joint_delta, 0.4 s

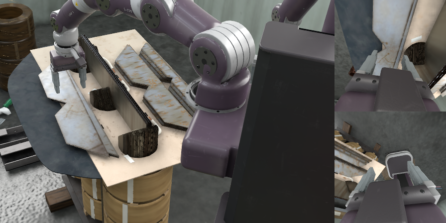R joints -38 42 21 85 0 32 38, 406 81 165, 0 0 -100, 0 -100 0, 94. L joints 63 77 8 47 0 48 -22, 303 676 78, 0 1 -100, 67 -74 0, 71. Torso joints 700. Camera -731 88 902, 76 20 -62, 30 -95 6

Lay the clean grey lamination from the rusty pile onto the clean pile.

R500499500501500499500500 L501481505516500500500523
